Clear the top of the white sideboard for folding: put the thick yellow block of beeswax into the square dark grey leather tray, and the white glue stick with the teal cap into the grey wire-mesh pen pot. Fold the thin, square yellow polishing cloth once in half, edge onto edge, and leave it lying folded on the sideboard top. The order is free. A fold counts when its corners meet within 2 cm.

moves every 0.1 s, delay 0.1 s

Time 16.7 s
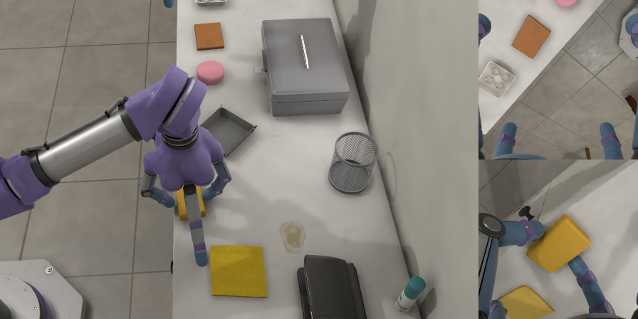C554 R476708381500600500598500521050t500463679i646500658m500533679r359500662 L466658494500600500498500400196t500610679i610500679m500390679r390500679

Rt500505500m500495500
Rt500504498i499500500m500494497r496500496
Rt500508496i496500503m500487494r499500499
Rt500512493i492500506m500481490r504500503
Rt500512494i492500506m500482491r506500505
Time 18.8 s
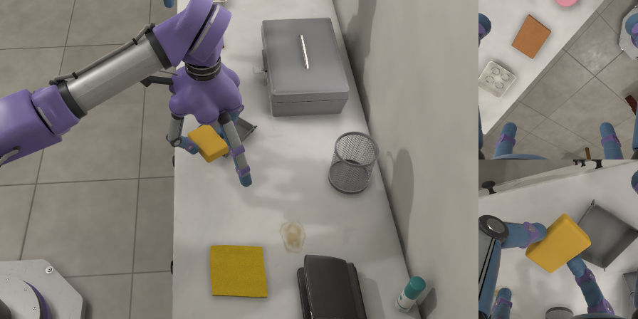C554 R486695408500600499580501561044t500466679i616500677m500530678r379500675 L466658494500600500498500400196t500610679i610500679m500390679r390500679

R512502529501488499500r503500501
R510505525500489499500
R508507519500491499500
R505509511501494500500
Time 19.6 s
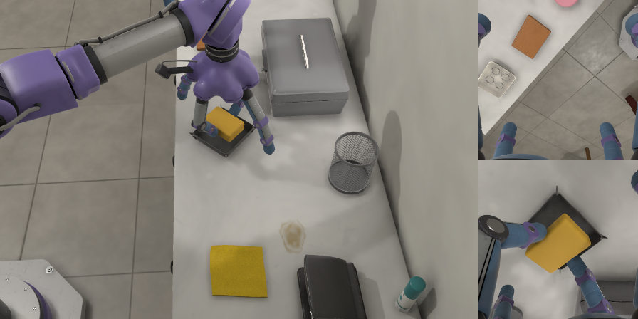C554 R492700423499600499563501577044t500466679i615500677m500530678r384500677 L466658494500600500498500400196t500610679i610500679m500390679r390500679

R500500500
hold
hold
R500502500
R500504501
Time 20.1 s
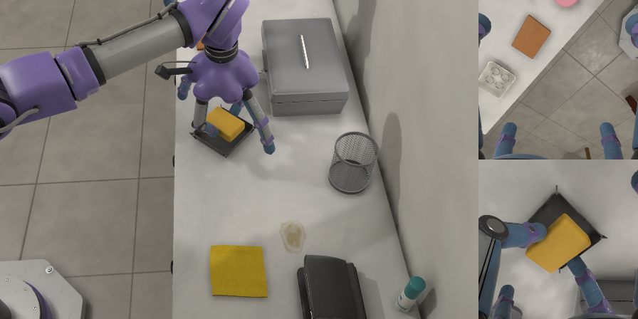C554 R492700423500600500563500578044t500466679i615500677m500530678r384500677 L466658494500600500498500400196t500610679i610500679m500390679r390500679

R500505501
R500505500
R500505500
R500505500
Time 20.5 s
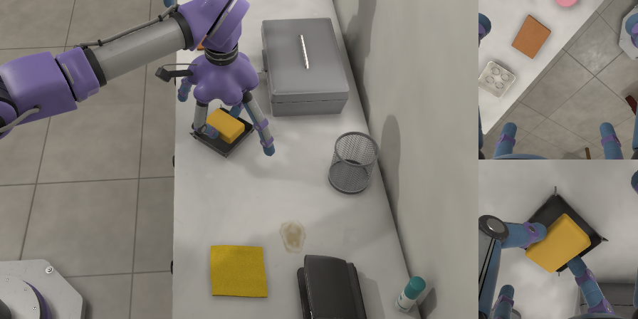C554 R492702423500600500563500578044t500466679i615500677m500530678r384500677 L466658494500600500498500400196t500610679i610500679m500390679r390500679

R500505501
R500505500
R500504500
R500503500
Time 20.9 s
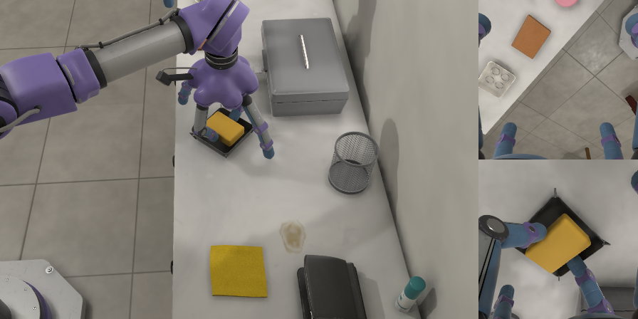C554 R492704423500600500563500578044t500466679i615500677m500530678r384500677 L466658494500600500498500400196t500610679i610500679m500390679r390500679

R500502500
hold
hold
Rt500509496m500487494r501500500
Rt500503499m500495498r501500500
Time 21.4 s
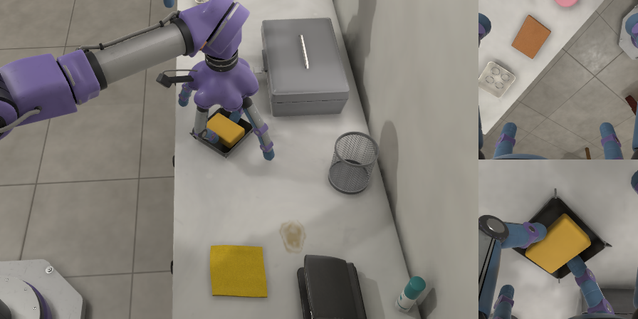C554 R492705423500600500563500577045t500466679i615500677m500531679r385500677 L466658494500600500498500400196t500610679i610500679m500390679r390500679

Rt500499500m500501500r499500500
Rt500497500m500503500r499500500
Rt500497500m500503500
hold
Rt500501500i510500495m500503500r491500495
Rt500501500i517500491m500503500r483500490
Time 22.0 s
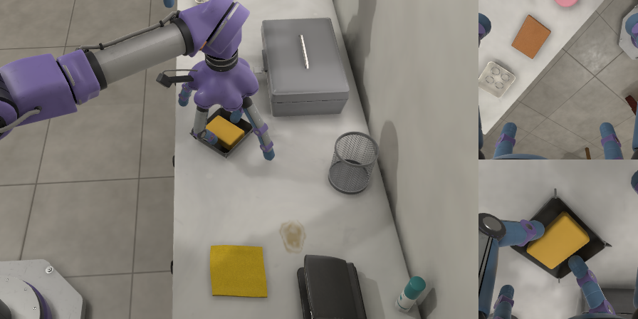C554 R492705423500600500563500577052t500462679i616500677m500534679r383500677 L466658494500600500498500400196t500610679i610500679m500390679r390500679

Ri520500488r483500490
Ri516500489r484500489
Ri513500491r489500492
R500499500r491500494
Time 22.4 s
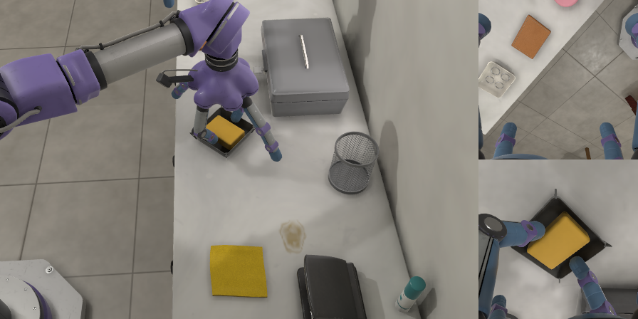C554 R492705423500600500563500577053t500464679i637500665m500536679r364500665 L466658494500600500498500400196t500610679i610500679m500390679r390500679

R500498501
R501497501i501500499r497500498
R501496501i503500497r498500498
R500492500
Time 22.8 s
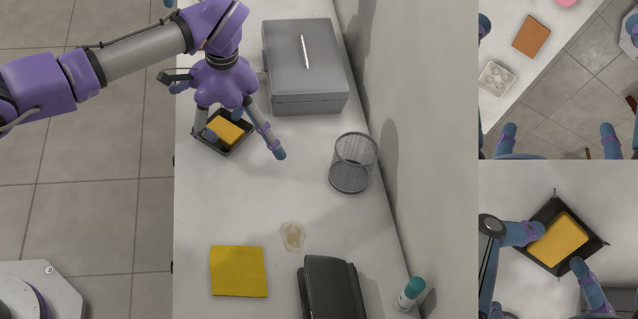C554 R493704423500600500563500578053t500464679i642500661m500536679r356500660 L466658494500600500498500400196t500610679i610500679m500390679r390500679

R499487500i505500496r498500498
R499483499r496500496
R499481499
R499482499i501500499
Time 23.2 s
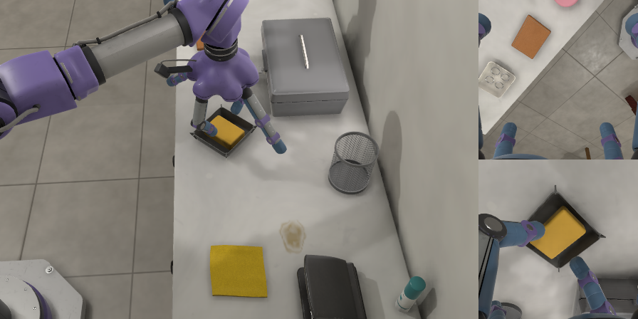C554 R492698423500600500563500577053t500464679i646500658m500536679r357500661 L466658494500600500498500400196t500610679i610500679m500390679r390500679

R500484499
R500491499
R500496500
hold
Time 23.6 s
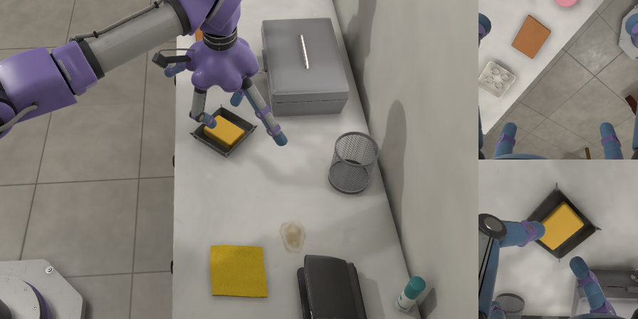C554 R492692423500600500563500578053t500464679i646500657m500536679r357500660 L466658494500600500498500400196t500610679i610500679m500390679r390500679

hold
R501498497500503499500t500504500m500496500r497500497
R502495494500506499500t500503499i499500501m500495499r498500498
R503492491501510498500t500503500i499500500m500497500r497500497
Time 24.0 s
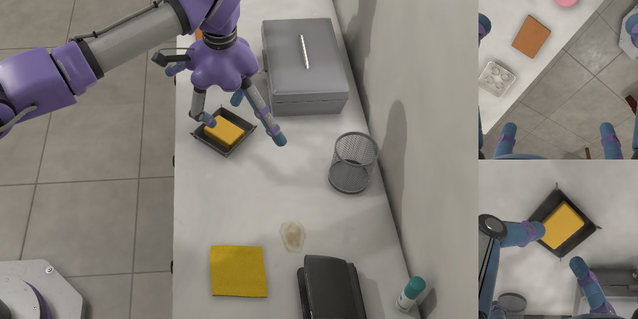C554 R492692422501600500565499576050t500465679i646500657m500535679r358500661 L466658494500600500498500400196t500610679i610500679m500390679r390500679

R504489489501513498500t500504498i499500501m500495498r497500497
R503487486501515497500t500499500i501500499m500501500r496500496
R503484484501516497500t500504499i499500501m500494498r497500497
R504484483501517497500t500507497i493500506m500489495r501500500
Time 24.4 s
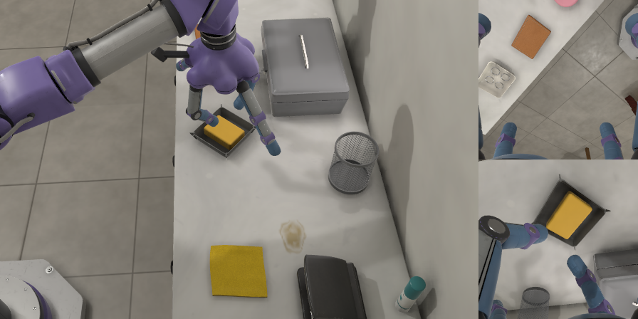C554 R494687417505600501579495561044t500468678i646500658m500532678r359500662 L466658494500600500498500400196t500610679i610500679m500390679r390500679

R506483482501517496500t500511495i492500506m500484493r504500504
R505485481502517496500t500496502i502500498m500505503r497500497
R506486480502517496500
R507488479501517496500r491500492
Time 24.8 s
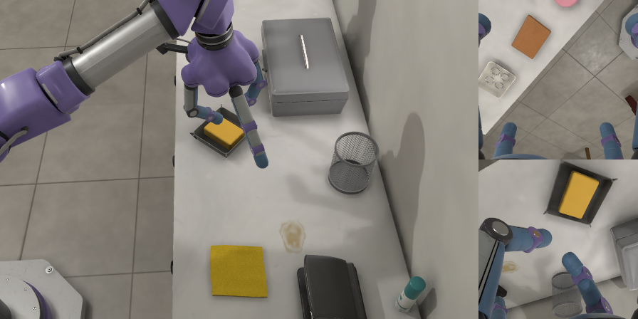C554 R496680409512599502591488539032t500472676i641500661m500524675r361500664 L466658494500600500498500400196t500610679i610500679m500390679r390500679

R507489480501517496500r494500495
R507489479502517496500m500502500
R509490478502517495500
R510489479503516494500
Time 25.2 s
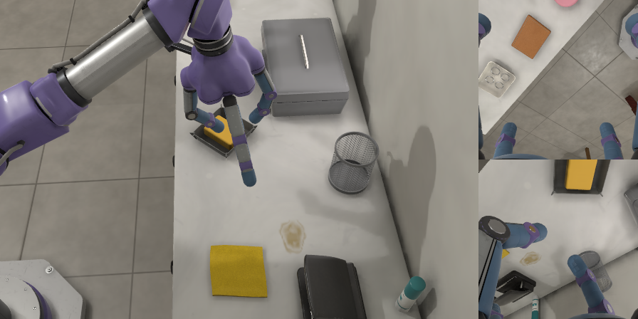C554 R499675400518598501597482514045t500467679i645500658m500532679r354500657 L466658494500600500498500400196t500610679i610500679m500390679r390500679

R509488479504516494500
R509489477504516494500
R510490477505516494500
R511490477505515493500
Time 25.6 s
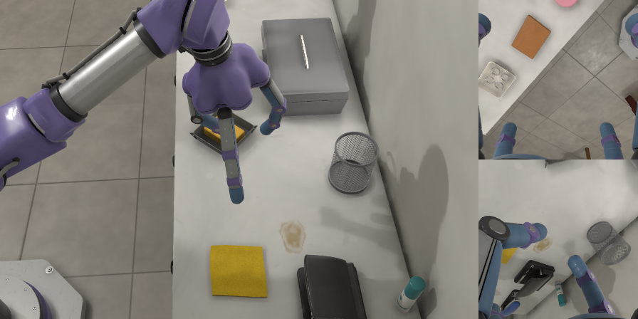C554 R504670391528596501596473489046t500467679i645500658m500533679r354500657 L466658494500600500498500400196t500610679i610500679m500390679r390500679

R511490477506515493500
R511491476506515493500
R511493475506514493500
R511494474507514493500
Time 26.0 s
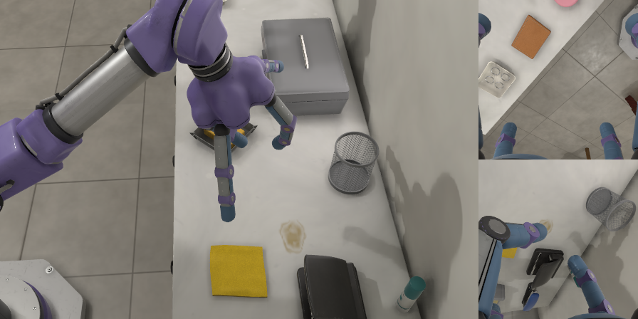C554 R508666380538593502587465465046t500467679i646500658m500533679r354500657 L466658494500600500498500400196t500610679i610500679m500390679r390500679

R511493475508514493500
R511494475508515493500
R512495475507515493500
R513497475508514494500
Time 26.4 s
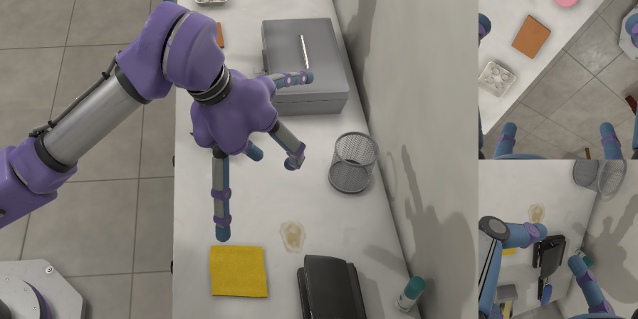C554 R514663369548588503573462443046t500467679i646500658m500533679r354500657 L466658494500600500498500400196t500610679i610500679m500390679r390500679

R514498475509514494500
R514499475509514494500
R514501474509514494500
R514500473510513494500
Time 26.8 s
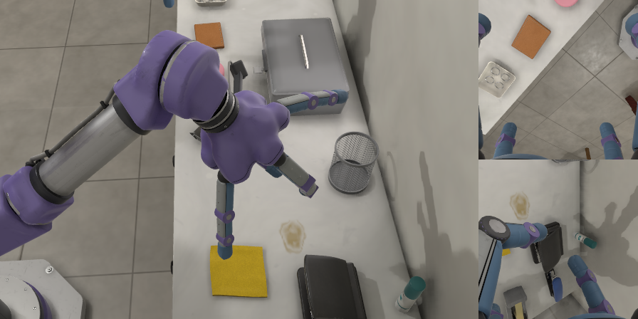C554 R520662359556583503556465424046t500467679i646500658m500533679r354500657 L466658494500600500498500400196t500610679i610500679m500390679r390500679

R515498473510513494500
R515500473510513494500
R515502473511512493500
R514501474511512493500
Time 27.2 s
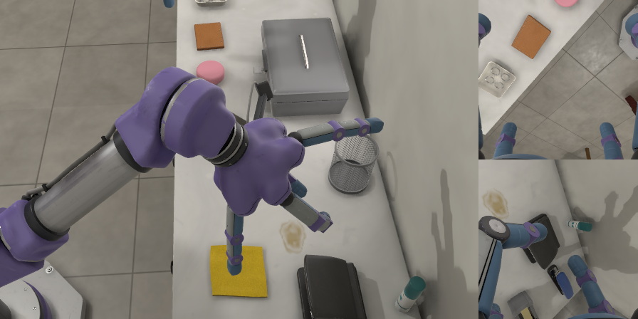C554 R526662347563577503536474411046t500467679i646500658m500533679r354500657 L466658494500600500498500400196t500610679i610500679m500390679r390500679

R514500475511512493500
R515500476512511493500
R515502475512511493500
R514503478510510494500
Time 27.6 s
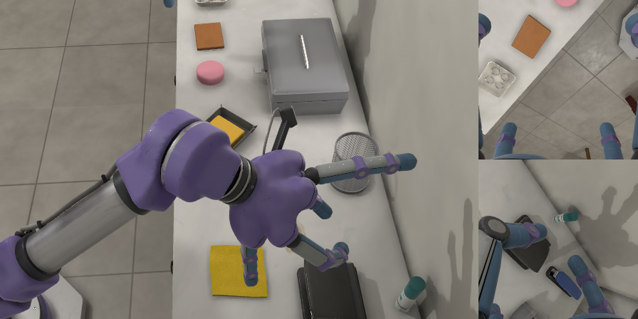C554 R533662336571570504518488402046t500467679i646500658m500533679r354500657 L466658494500600500498500400196t500610679i610500679m500390679r390500679

R512504482509508495500
R509503486507506496500
R506502489504504497500
R503501495
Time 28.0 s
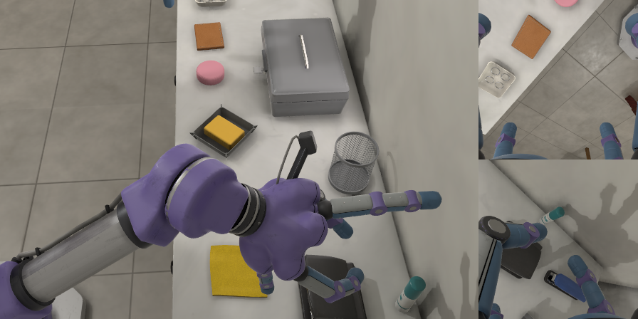C554 R537663329576565504506499400046t500467679i646500658m500533679r354500657 L466658494500600500498500400196t500610679i610500679m500390679r390500679

hold
R500500500500500500500
hold
Ri502500497r498500498
Ri493500506r504500503
Ri493500506r507500506
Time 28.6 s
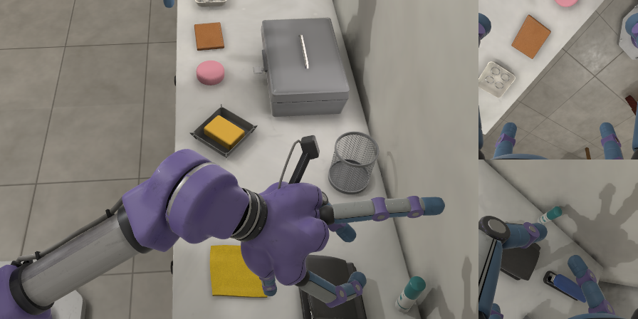C554 R538663328577564504505500400046t500467679i646500657m500533679r354500657 L466658494500600500498500400196t500610679i610500679m500390679r390500679

hold
Ri493500505r507500505
Ri493500505r507500505
Ri493500505r507500505
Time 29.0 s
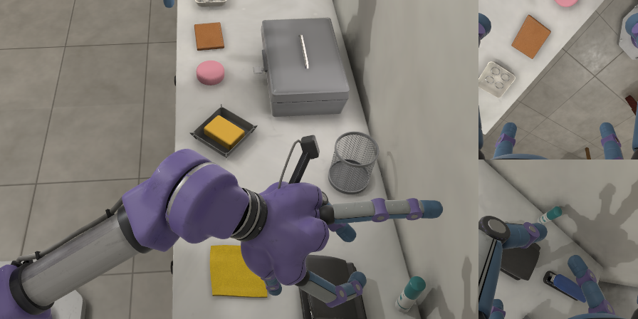C554 R538663328577564504505500400046t500467679i638500663m500533679r361500663 L466658494500600500498500400196t500610679i610500679m500390679r390500679

Ri493500505r507500505
Ri493500505r507500505
Ri492500505r507500505
Ri492500504r508500505
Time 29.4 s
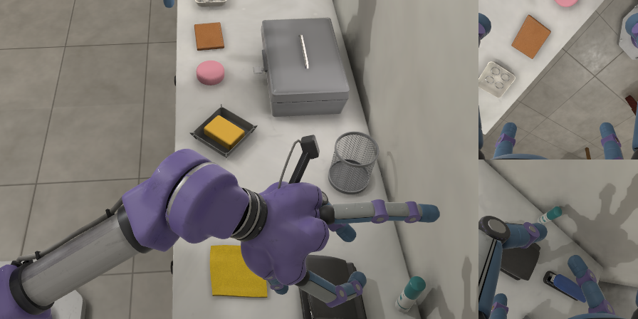C554 R538663328577564504505500400046t500467679i630500670m500533679r369500669 L466658494500600500498500400196t500610679i610500679m500390679r390500679

Ri492500504r508500504
Ri492500504r508500504
Ri492500504r508500504
Ri492500504r508500504
